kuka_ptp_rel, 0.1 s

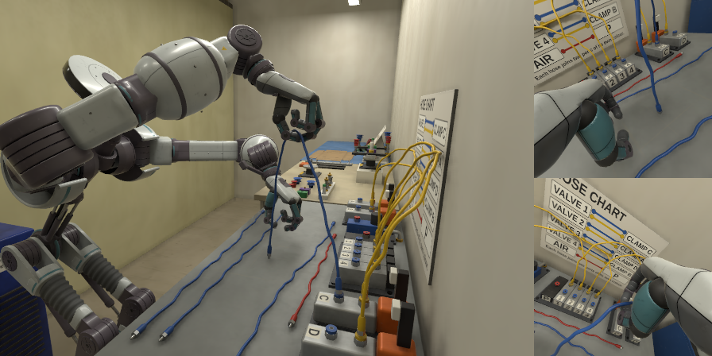R joints 142 37 -74 91 65 -92 55, 862 -141 345, 13 -1 -99, 99 -9 13, 0, tips 23 50 134, 28 64 136, 9 56 78. L joints 122 44 -82 111 65 -65 59, 770 32 52, -5 -20 -98, -96 27 -1, 13, tips 24 -35 133, 26 -82 135, 9 -54 93. Torso joints 279. Base. Camera 1027 -892 433, -30 93 -22, 95 32 1

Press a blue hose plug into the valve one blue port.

R: PTP_REL {A1 0.16, A2 -0.07, A3 0.05, A4 -0.15, A5 0.05, A6 -0.07, A7 -0.10}
L: PTP_REL {A1 -0.98, A2 -0.61, A3 0.35, A4 0.29, A5 -1.45, A6 0.59, A7 4.69}
L: GRIP(13.2)
SET_torso({t1 -1.7})
